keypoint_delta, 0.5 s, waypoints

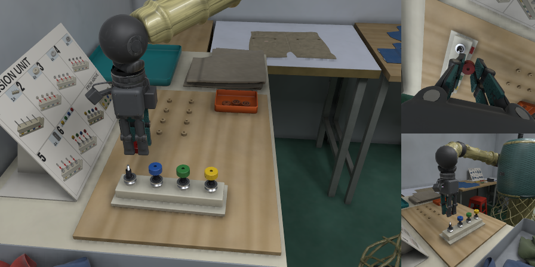R -136 488 650, 1 100 0, 5 0 100, 23. Base. Camera 1426, 0 58 81, 100 0 0

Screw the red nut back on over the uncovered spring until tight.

R479512472499501506498500496 B500500500
